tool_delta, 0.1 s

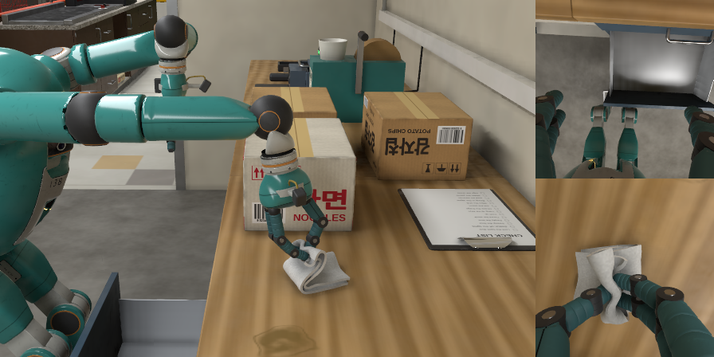R 54 473 922, 21 97 -9, -92 16 -35, 0, tips 0 -20 144, 12 -5 144, -12 -4 143. L -209 393 1346, 0 100 0, 0 0 -100, 126, tips 0 75 145, 12 -74 147, -12 -74 147. Camera 1387, 0 35 94, 100 0 0

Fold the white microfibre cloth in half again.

R500499500501500500500t500523489i500484490m500485491 L500500500
